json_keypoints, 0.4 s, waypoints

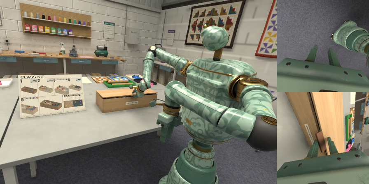R 388 -469 941, 19 -73 -66, 17 -64 75, 30. L 413 210 991, 0 0 -100, -87 -49 0, 36. Base. Camera 715 713 1368, -28 -91 -31, -96 26 10
{"right": {"points": [365.2, -381.6, 1019.7, 383.7, -453.2, 922.0, 392.0, -485.2, 960.0]}, "left": {"points": [413.0, 210.1, 1111.4, 389.0, 196.0, 991.3, 437.7, 223.7, 991.4]}, "base": [0.0, 0.0, 0.000]}

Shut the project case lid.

{"right": {"points": [365.1, -381.8, 1012.2, 384.0, -454.5, 915.2, 392.1, -485.9, 953.2]}, "left": {"points": [414.0, 209.9, 1111.9, 389.8, 195.8, 991.9, 438.3, 223.6, 991.9]}, "base": [-0.2, 0.2, 0.001]}
